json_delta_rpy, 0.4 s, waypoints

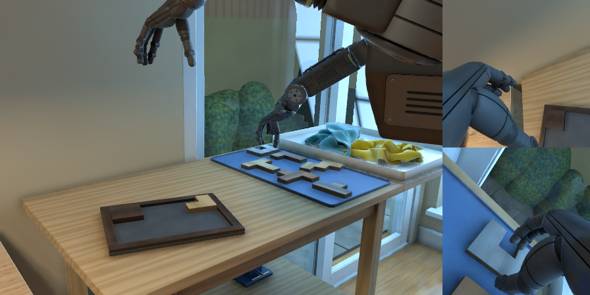R 523 -577 851, 0 1 -100, 94 -33 0, 44, tips 13 11 105, 20 67 105, 5 68 105, -9 34 55, -18 32 50. L 514 -25 1144, 0 0 -100, -100 0 0, 81, tips 13 10 103, 18 -89 104, 3 -90 105, -11 -90 102, -24 -88 86. Base. Camera 44 646 1204, 45 -85 -27, -88 -47 1

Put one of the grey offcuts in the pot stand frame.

{"right": {"position": {"x": 0.9, "y": 1.4, "z": -22.0}, "rotation": {"roll": -0.3, "pitch": -0.1, "yaw": -0.2}, "thumb": {"thumb_x": 0.1, "thumb_y": 1.5, "thumb_z": 0.0}, "index": {"index_x": 0.0, "index_y": -1.4, "index_z": 0.0}, "middle": {"middle_x": 0.0, "middle_y": -1.4, "middle_z": 0.0}, "ring": {"ring_x": -0.1, "ring_y": 0.1, "ring_z": -0.8}, "little": {"little_x": 0.2, "little_y": -0.1, "little_z": 0.0}}, "left": {"position": {"x": -0.3, "y": 0.1, "z": 0.2}}, "base": {"forward": 0.1, "left": -0.2, "turn_left": 0.0}}
